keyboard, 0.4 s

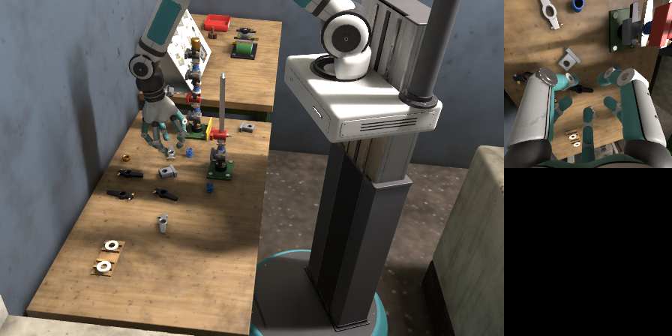R -204 785 1169, 21 98 -2, 38 -11 -92, 56, tips 0 -36 146, 35 -11 146, 21 29 146, -21 29 146, -34 -11 146. Base. Camera 937, 3 60 80, 100 -6 0

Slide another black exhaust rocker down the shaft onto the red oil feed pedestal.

> a78 f46 s55 q9 j10 thumb 0 -5 2 index 8 -3 3 middle 5 8 3 ring -5 7 3 little -8 -2 3
